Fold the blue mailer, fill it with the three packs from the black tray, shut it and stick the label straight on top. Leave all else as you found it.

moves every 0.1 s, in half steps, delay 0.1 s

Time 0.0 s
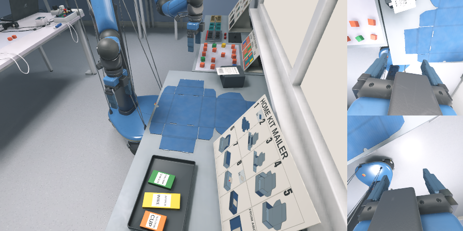C543 R438641422500600500458500409094e418603497 L522622506500600500458500409094e484589572

hold
R500494500 L500494500
R500480500e500482500 L500480500e500482500
R500464500e500464500 L500464500e500464500
R500458500e500456500 L500458500e500458500
R498466501e498462501 L498466501e498462501
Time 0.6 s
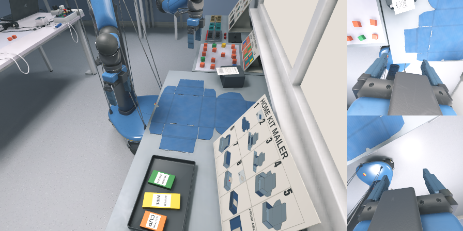C543 R438634422500600500458500409094e418597496 L522615506500600500458500409094e484583571

R498478501e498476501 L498480501e498476501
R500494500
hold
hold
hold
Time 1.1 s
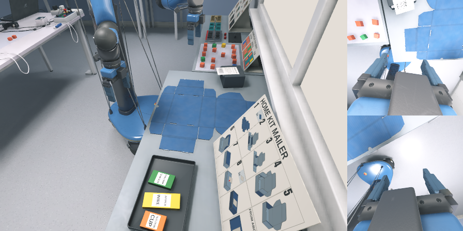C543 R438632422500600500458500409094e418594497 L522613506500600500458500409094e484580572

hold
B500499500
B501494502
B501488503
B502482505
B503477506
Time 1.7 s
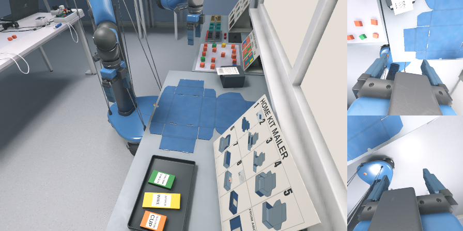C543 R438632418500600500459500409094e417594492 L521613503500600500459500409094e482580568

B504471508
B504465510
B505460511
B506457512
B506453513
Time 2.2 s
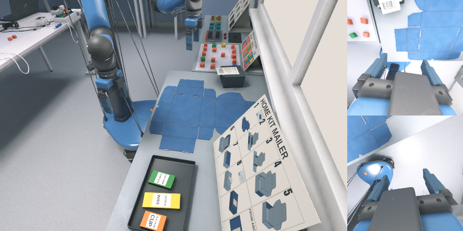C543 R439632400500600500463500407094e415594473 L518613488500600500463500407094e477580551

B506449514
B507446515
B508445516
B507443516
B507442516
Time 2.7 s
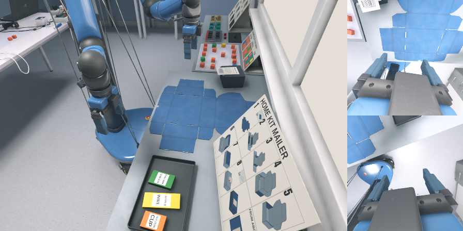C543 R440632372500600500468500405094e412594444 L515613464500600500468500405094e470580526

B508441516
B508442516
B507442516
B507444515
B507447515
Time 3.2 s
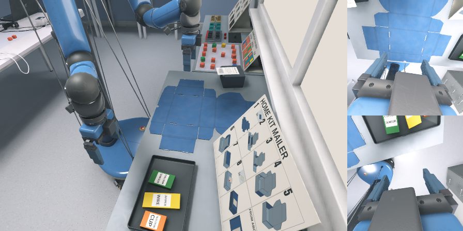C543 R444632342500600500474500403094e411594413 L512613439500600500474500403094e464580498

B507450514
B506453513
B505456512
B505461511
B504466510
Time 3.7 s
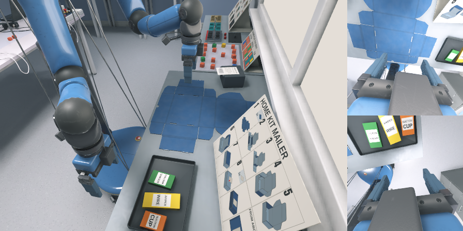C543 R448632319500600500479500402094e412594388 L512613420500600500479500402094e460580476

B503471508
L501498504 B503477506
B503483505
B501488504
hold
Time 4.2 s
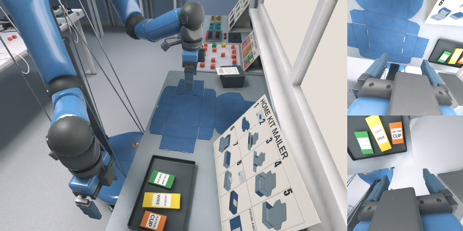C543 R451632309500600500481500402094e413594377 L512613410500600500481500402094e459580465

hold
R498496504
hold
hold
hold
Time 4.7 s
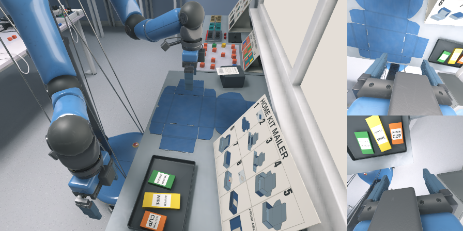C543 R450632309500600500481500402094e413594377 L512613411500600500481500402094e459580465

hold
hold
hold
R534512540499500498460 L522530539499500493496
R568528576499500498460 L544562576498500486500
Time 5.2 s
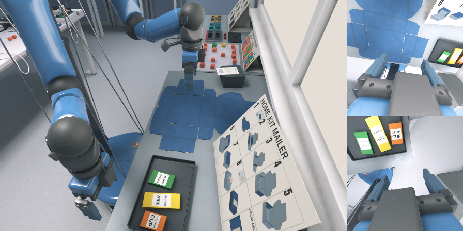C543 R453633312501600500481500402094e413594379 L513615413502600500481500402094e458581467

R581532592500500497460 L538580591498500486500
R584530592499500496500 L523584588497500487500
R582532590500500494460 L506588584498500488500
R578534588501500492460 L494590579499500490500
R578536588499500490460 L490592577499500493500
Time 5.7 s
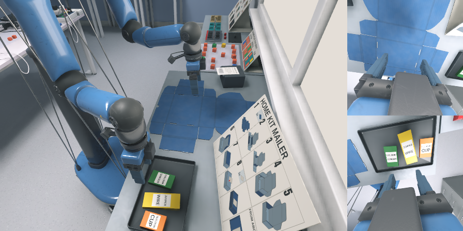C543 R476642337504600499481500402043e413596388 L519639437513599498481500402090e447592485

R579536590499500490460 L490592577499500496500
R582534590499500490472 L495592578499500496500
R584534589499500490500 L501586572499500496500
R584534589499500490500 L504552544
R582534587499500493500 L502516514
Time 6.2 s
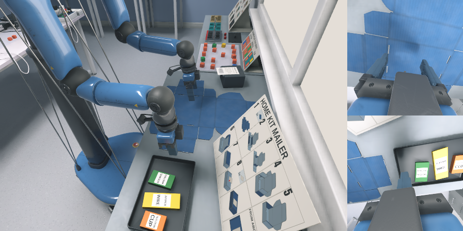C543 R498652362512599497481500402000e417596392 L518662456516599497481500402090e438595495

R583534585500500494500
R581534586500500494500
R582534587500500494500
R576530583500500494500
R547518552
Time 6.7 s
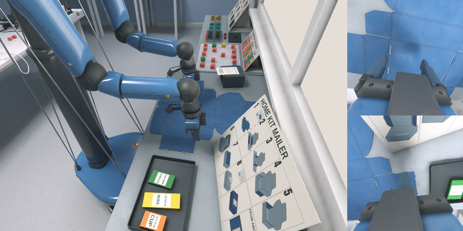C543 R520662385516599497481500402000e432592395 L518662456517599497481500402090e438595495

hold
hold
R499498498
hold
hold
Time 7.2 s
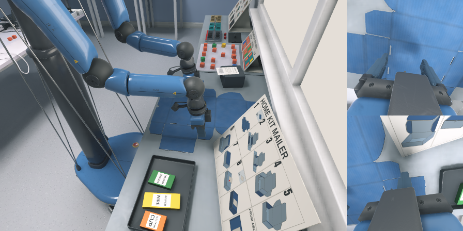C543 R522663387517599497481500402000e434591395 L518662456517599497481500402090e438595495

R501534502 L499530498
R501562502 L497556497
R501552504 L499552498
R501526507 L500536500499500498500
R502510512 L498528501
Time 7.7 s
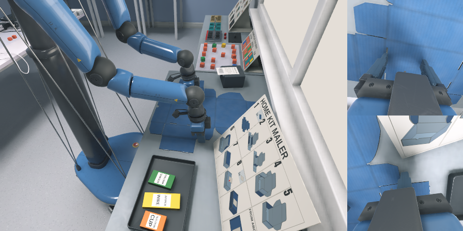C543 R523673388516599497481500402000e437590395 L518672455517599497481500402090e439595494

R503504516 L498526501
R503502513 L498528501
R505498509
R503492510 L496530501
R505484512
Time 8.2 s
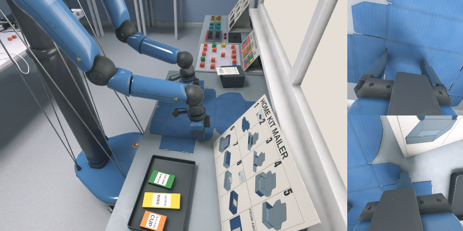C543 R523672390517598496481499402000e437590396 L518672455517598497481500402090e440595494

R505478515
R506472519
R506466526
R509462535
R512464545
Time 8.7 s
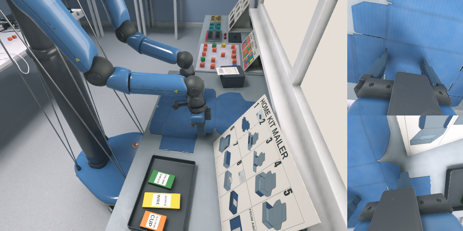C543 R523662393517598496481499402000e435590397 L518672455518598497481500402090e440595494

R514468554
R515478564
R516488565
R516502562
R515520558
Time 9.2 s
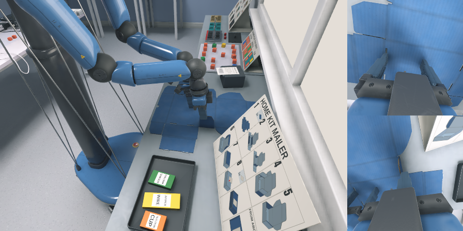C543 R526656410517598496481500402000e438589402 L518672455518598497481500402090e440595494

R513532549
R512538542
R510544533
R508544525
R506536516
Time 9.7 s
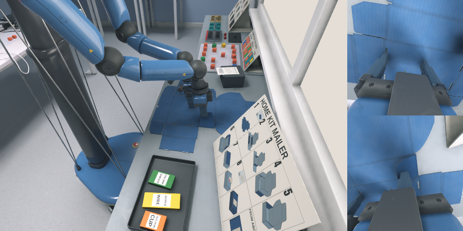C543 R528667420517598497481500402000e444586407 L518672455517598497481500402090e440595494

R506528508
R504516502
R497504500
R470484502500498500500
R437466504500496500500
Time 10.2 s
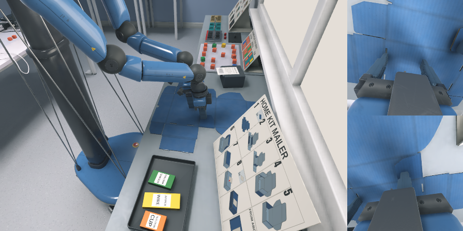C543 R525668422517598497482500402000e441587407 L518672455517598497481500402090e440595494

R422472514500472500500
R423488527498442501500
R426500534500426503500
R429506537501420502500
R428506535501420502500
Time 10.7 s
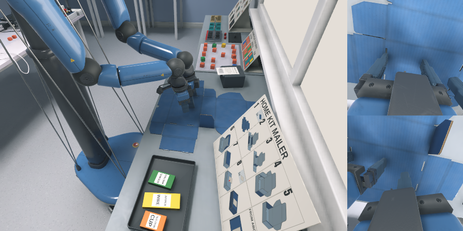C543 R503664429517598506534500406000e418595403 L518672455518598497481500402090e440595494

R425504535498422501500
R426504537500422500500
R426504537501422502500
R425502535500422503500
R425504535500424503500
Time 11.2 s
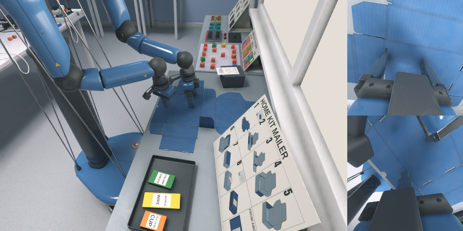C543 R481664439508598515589499455000e404597399 L518672455518598497481500402090e440595494

R421514533501444502500
R415522530501470502500
R443518520501488502500
R482508507
R503502500
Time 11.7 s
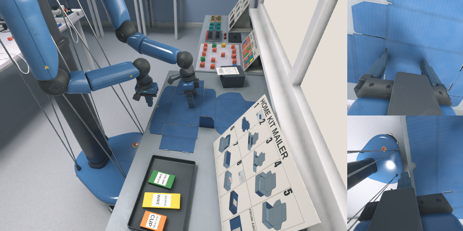C543 R464667446504598517598500482000e395597394 L518672455518598497481500402090e440595494

hold
hold
hold
R507502499
R510502499
hold
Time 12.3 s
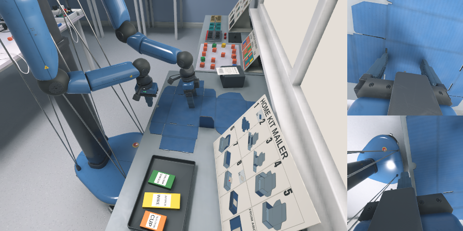C543 R464667446503598517598500481000e396597395 L518672455518598497481500402090e440595494

hold
hold
R509518498 L497528503503500500500
R513530497 L498528501506500500500
R512528498
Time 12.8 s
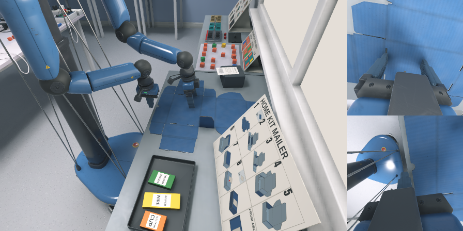C543 R466671446503598517598500481000e397597396 L518672455517598497481501402090e440595494

R512522498
R516512497500498500500
R520506496
R523506496 L497528503
R523502496
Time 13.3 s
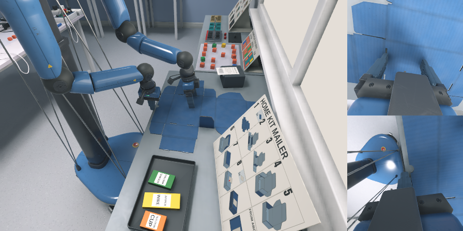C543 R467673445501598517598502482000e399597397 L518672455518598497481500402090e440594493

R525490495
R527478495
R517470496499500498500
R516464497
R520466496
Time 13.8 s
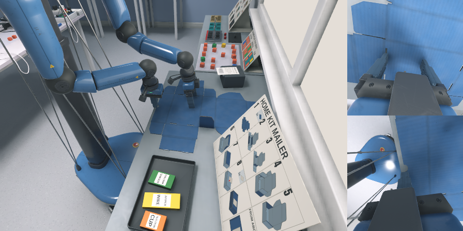C543 R471666445503598517598500482000e400597397 L518672455517598497481500402090e440595494

R525468495
R532470494
R529478494
R497496500
R463516506
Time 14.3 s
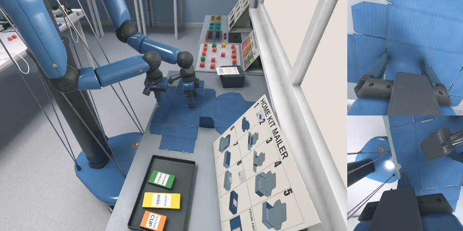C543 R475659444503598517598500482000e402597398 L518672455517599497481500402090e440595494

R454536508
R465546506
R486550502
R504546499
R516518497
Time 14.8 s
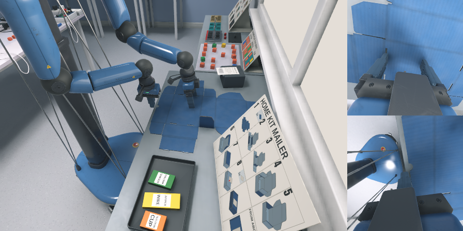C543 R467671445503599517598500482000e398597396 L518672455517598497481500402090e440595494

R526488496
R530470495
R532466494
R536468493
R543470489
